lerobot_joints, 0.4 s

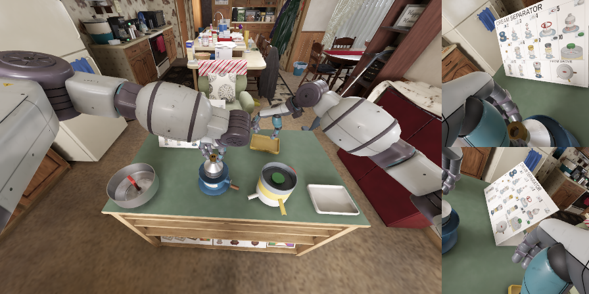R joints 74 50 -46 102 76 -70 -11, 740 -209 1011, 0 0 -100, 64 77 0, 62, tips 21 17 153, 29 99 154, 6 99 154. L joints 117 25 -108 117 64 -104 143, 614 33 980, 0 1 -100, -64 -77 0, 25, tips 22 -33 153, 31 -80 154, 6 -78 155. Torso joints 492. Base. Head 0 45. Camera 190 0 1461, 71 0 -71, 0 -100 0
{"right_j1.pos": 73.8, "right_j2.pos": 49.6, "right_j3.pos": -46.1, "right_j4.pos": 101.7, "right_j5.pos": 75.7, "right_j6.pos": -70.1, "right_j7.pos": -10.5, "right_grip.pos": 52, "right_thumb_x.pos": 21.2, "right_thumb_y.pos": 16.9, "right_thumb_z.pos": 153.2, "right_index_x.pos": 29.4, "right_index_y.pos": 99.2, "right_index_z.pos": 154.4, "right_middle_x.pos": 5.9, "right_middle_y.pos": 98.9, "right_middle_z.pos": 154.2, "left_j1.pos": 116.5, "left_j2.pos": 24.7, "left_j3.pos": -108.2, "left_j4.pos": 117.2, "left_j5.pos": 64.5, "left_j6.pos": -103.6, "left_j7.pos": 142.7, "left_grip.pos": 21, "left_thumb_x.pos": 22.4, "left_thumb_y.pos": -33.1, "left_thumb_z.pos": 152.8, "left_index_x.pos": 31.0, "left_index_y.pos": -80.2, "left_index_z.pos": 153.8, "left_middle_x.pos": 6.1, "left_middle_y.pos": -77.6, "left_middle_z.pos": 154.8, "t1.pos": 492.2, "forward.pos": 0.0, "left.pos": 0.0, "turn_left.pos": 0.0, "pan.pos": 0.1, "tilt.pos": 44.9}

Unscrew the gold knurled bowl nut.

{"right_j1.pos": 73.7, "right_j2.pos": 49.7, "right_j3.pos": -46.1, "right_j4.pos": 101.7, "right_j5.pos": 75.7, "right_j6.pos": -70.1, "right_j7.pos": -10.6, "right_grip.pos": 52, "right_thumb_x.pos": 21.4, "right_thumb_y.pos": 17.2, "right_thumb_z.pos": 153.2, "right_index_x.pos": 29.4, "right_index_y.pos": 99.3, "right_index_z.pos": 154.4, "right_middle_x.pos": 5.9, "right_middle_y.pos": 98.9, "right_middle_z.pos": 154.1, "left_j1.pos": 116.3, "left_j2.pos": 24.9, "left_j3.pos": -108.2, "left_j4.pos": 117.2, "left_j5.pos": 64.4, "left_j6.pos": -103.5, "left_j7.pos": 142.7, "left_grip.pos": 9, "left_thumb_x.pos": 25.4, "left_thumb_y.pos": -66.3, "left_thumb_z.pos": 140.8, "left_index_x.pos": 28.9, "left_index_y.pos": -58.3, "left_index_z.pos": 145.5, "left_middle_x.pos": 7.0, "left_middle_y.pos": -63.5, "left_middle_z.pos": 148.8, "t1.pos": 492.2, "forward.pos": 0.0, "left.pos": 0.0, "turn_left.pos": 0.0, "pan.pos": 0.1, "tilt.pos": 44.9}
